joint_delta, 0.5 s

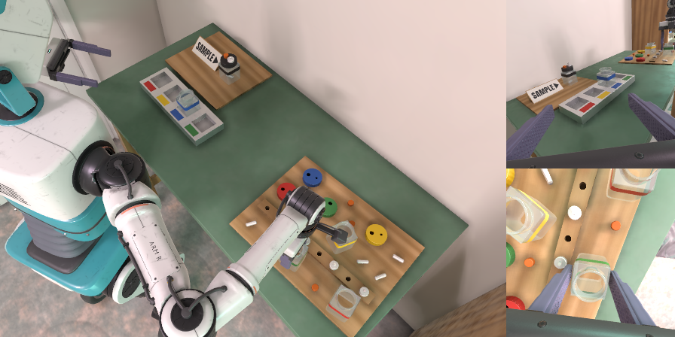R joints 85 129 -90 115 -89 85 -93, 158 -584 59, 0 0 -100, -98 18 0, 63. L joints 38 81 -62 106 -11 44 -107, 444 202 118, 33 -92 -21, -94 -33 0, 128. Torso joints 354. Base. Camera -199 -640 996, 48 23 -84, 43 -90 0

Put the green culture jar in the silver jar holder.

R500500500500500500500486 B500500500
